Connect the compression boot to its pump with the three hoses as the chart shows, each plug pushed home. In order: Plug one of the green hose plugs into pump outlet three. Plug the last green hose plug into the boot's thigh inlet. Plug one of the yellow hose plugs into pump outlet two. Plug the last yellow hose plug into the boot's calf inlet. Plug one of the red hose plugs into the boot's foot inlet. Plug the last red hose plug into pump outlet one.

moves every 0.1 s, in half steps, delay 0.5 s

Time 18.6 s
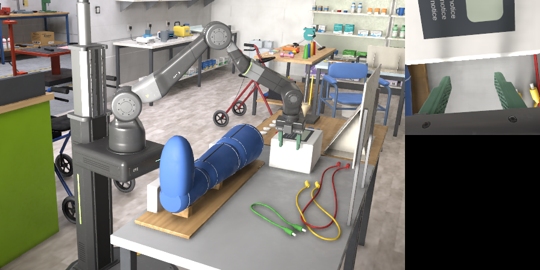C519 R590662686509598519591500458060e509550681

R475504380500560500500
R479504381500560502496
R479504381498560502500
R479504383498560502497
R479502383498560500500
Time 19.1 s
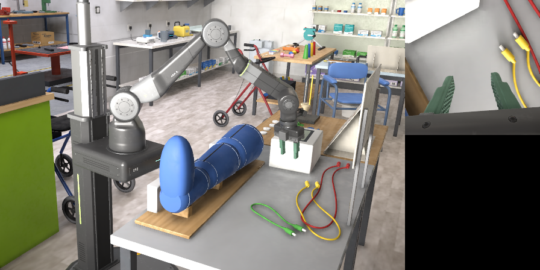C519 R586664659516598512562500422047e507546668

R477502381500560500496
R475504380500558500500
R475506382500560502496
R477506383498560502500
R479506383498560502497
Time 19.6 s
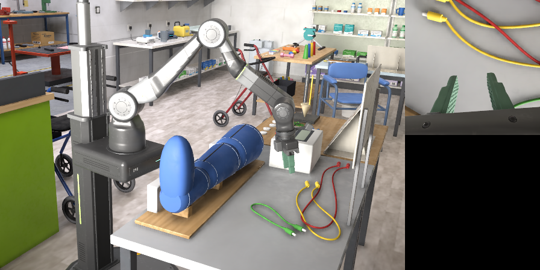C519 R580665627519598502510500400040e505546653

R477506383500560500500
R477506383500558500497
R478516395500552500500
R483530416500542500500
R492532449498526500500
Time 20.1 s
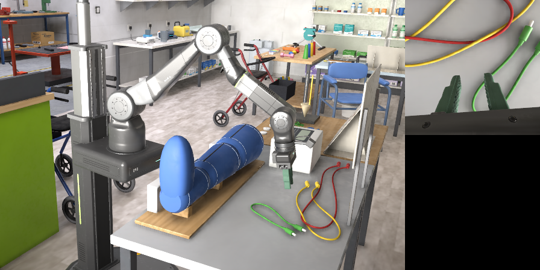C519 R574667594516598491454500411029e505552638

R496526479498510500500
R498514498
hold
R500500502500500500500
hold
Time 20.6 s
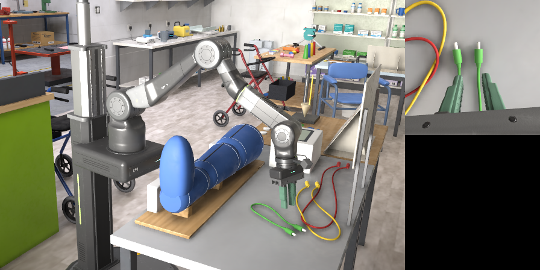C519 R569672566510599486419500442026e506562625

hold
R506504505500498500500
R513510510500494500500
R527520513500490500500
R534528516500488500500
